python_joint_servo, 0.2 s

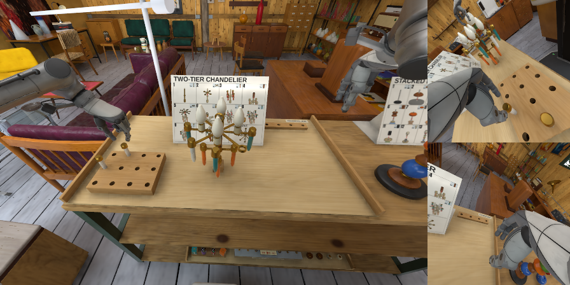R joints 120 91 -102 132 79 -80 90, 562 -339 1113, 0 0 -100, 91 -42 0, 46, tips 13 19 134, 25 82 135, 7 82 135, -11 44 71. L joints 56 80 -44 99 124 -78 -60, 579 371 938, 0 0 -100, 0 100 0, 21, tips 14 -25 134, 16 -77 135, 7 -47 80, -11 -43 71. Torso joints 627. Base. Camera 138 4 1332, 74 3 -67, 4 -100 0
right.servo_j([2.094, 1.585, -1.783, 2.311, 1.376, -1.391, 1.573])
right.gripper.move(0.046)
right.move_thumb(0.013, 0.019, 0.134)
right.move_index(0.025, 0.082, 0.135)
right.move_middle(0.007, 0.082, 0.135)
right.move_ring(-0.011, 0.044, 0.071)
left.servo_j([0.972, 1.389, -0.773, 1.726, 2.156, -1.363, -1.045])
left.gripper.move(0.021)
left.move_thumb(0.014, -0.025, 0.134)
left.move_index(0.016, -0.077, 0.135)
left.move_middle(0.007, -0.047, 0.080)
left.move_ring(-0.011, -0.043, 0.071)
torso.move(0.627)
base.move(0.000, 0.000, 0.000)

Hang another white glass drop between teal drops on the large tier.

right.move_thumb(0.014, 0.019, 0.135)
right.move_ring(-0.011, 0.043, 0.070)
left.servo_j([0.973, 1.388, -0.774, 1.726, 2.154, -1.364, -1.043])
left.move_ring(-0.011, -0.044, 0.071)
